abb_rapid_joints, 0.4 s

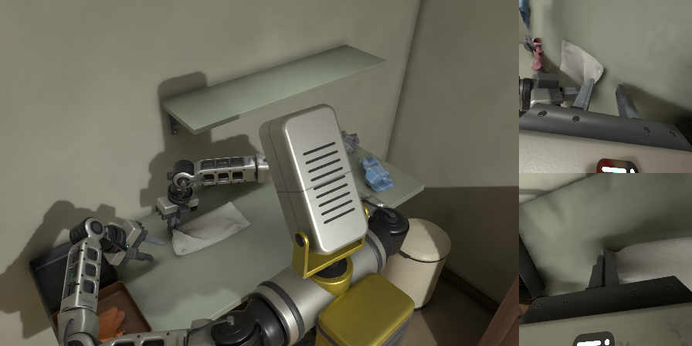R joints 96 -2 -96 55 -84 73 58, 558 79 28, 17 21 -96, -2 -98 -21, 2. L joints 72 53 -62 88 116 -81 30, 482 177 64, -3 -69 -72, 3 72 -69, 40. Torso joints 222. Base. Camera -303 468 917, 61 -52 -60, -65 -76 0
T_ROB_R: MoveAbsJ [95.7,-2.0,-95.6,54.5,-83.7,73.1,58.5], vmax, fine, tool0;
T_ROB_R: g_MoveTo 2.4;
T_ROB_L: MoveAbsJ [71.8,52.7,-61.7,87.7,116.5,-81.1,29.6], vmax, fine, tool0;
T_ROB_L: g_MoveTo 39.9;
Set_torso [222.0];
Set_base [0.0,0.0,0.0];

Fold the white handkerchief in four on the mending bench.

T_ROB_R: MoveAbsJ [92.8,5.9,-90.7,61.4,-80.8,66.8,56.0], vmax, fine, tool0;
T_ROB_R: g_MoveTo 4.8;
T_ROB_L: MoveAbsJ [71.5,48.8,-62.2,85.3,115.1,-79.3,30.0], vmax, fine, tool0;
